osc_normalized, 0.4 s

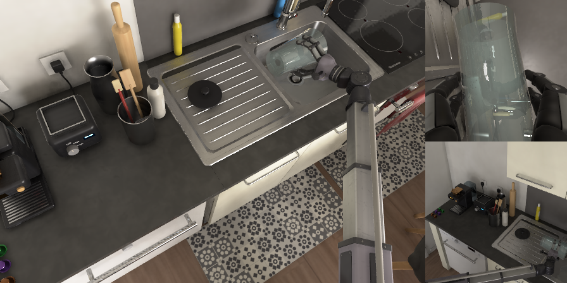R 294 -997 170, 84 -49 -20, 8 -27 96, 104, tips 18 -65 146, 18 55 147, -18 63 148, -18 -64 147. Camera 471 -113 999, 5 -46 -89, -97 -24 7

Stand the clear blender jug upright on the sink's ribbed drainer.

[0.030, 0.025, 0.000, -0.586, 0.346, 0.149, -0.42, 0.000, 0.000, 0.000, 0.000, 0.000, 0.000, 0.000, 0.000, 0.000, 0.000, 0.000, 0.000]
